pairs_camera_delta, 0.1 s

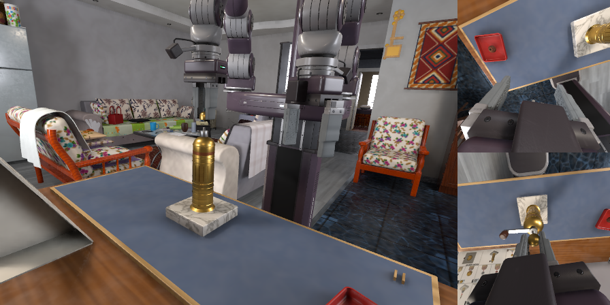R -59 -95 577, -4 97 25, 84 17 -52, 24. L 148 -16 451, -4 97 25, -37 -25 90, 94. Base. Camera 344, 5 -97 -25

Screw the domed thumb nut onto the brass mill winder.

R: position x=-1 y=+2 z=+0 grip=-6 | L: position x=+0 y=+0 z=+0 | base forward=+0 left=+0 turn_left=+0.0
